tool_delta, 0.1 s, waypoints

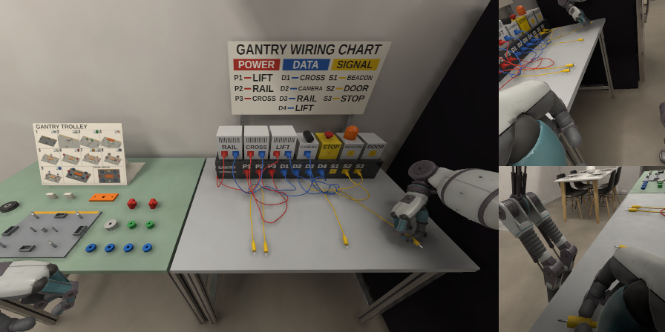R 567 578 329, 10 80 -59, -99 1 -16, 0, tips 25 42 133, 28 70 135, 9 54 79. L -409 458 96, 14 97 -22, -86 1 -51, 12, tips 24 -35 133, 26 -81 136, 9 -54 93. Base. Head 0 37. Camera 603, 0 60 80, 100 0 0

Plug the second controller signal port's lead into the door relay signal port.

R501540452472501536500t501512494i501489494m500501500 L500499500500500500499t500500500m500500500 B500500500 E499500
